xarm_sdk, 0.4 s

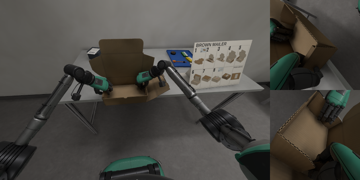R 560 -119 818, 19 -2 -98, 14 99 0, 0, tips 16 37 125, 22 48 125, 4 49 123, -12 49 121, -27 48 109. L 539 140 835, 40 24 -88, 1 96 27, 10, tips 30 -62 107, 25 -89 129, 5 -86 126, -13 -83 122, -28 -104 102. Base. Head -8 40. Camera 144 -10 1272, 66 -10 -75, -13 -99 2
right.set_servo_cartesian([559.5, -118.7, 818.2, 179.9, 10.8, 172.0])
right.set_gripper_position(0)
right.move_thumb(15.7, 36.7, 124.7)
right.move_index(21.7, 48.3, 125.0)
right.move_middle(4.3, 49.4, 123.1)
right.move_ring(-11.9, 48.9, 121.0)
right.move_little(-27.0, 48.5, 108.6)
left.set_servo_cartesian([539.3, 140.0, 835.0, 163.1, 22.6, 172.8])
left.set_gripper_position(92)
left.move_thumb(30.5, -62.3, 107.1)
left.move_index(25.4, -89.4, 128.5)
left.move_middle(5.1, -85.9, 125.6)
left.move_ring(-13.3, -82.6, 122.0)
left.move_little(-28.0, -104.2, 102.2)
base.move(0.0, 0.0, 0.0)
head.move(-7.6, 40.1)

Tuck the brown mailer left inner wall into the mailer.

right.set_servo_cartesian([558.1, -119.6, 801.0, 180.4, 10.0, 172.3])
right.move_thumb(18.7, 68.3, 109.6)
right.move_index(19.2, 33.3, 117.6)
right.move_middle(4.5, 46.5, 121.8)
right.move_ring(-11.9, 47.8, 120.1)
right.move_little(-26.6, 47.3, 108.3)
left.set_servo_cartesian([549.2, 138.9, 831.6, 161.2, 39.3, 172.2])
left.set_gripper_position(0)
left.move_thumb(27.9, -70.6, 100.4)
left.move_index(24.9, -86.8, 129.3)
left.move_middle(5.2, -77.3, 124.5)
left.move_ring(-13.3, -73.2, 121.0)
left.move_little(-27.9, -104.6, 101.9)
base.move(0.2, 0.0, 0.0)
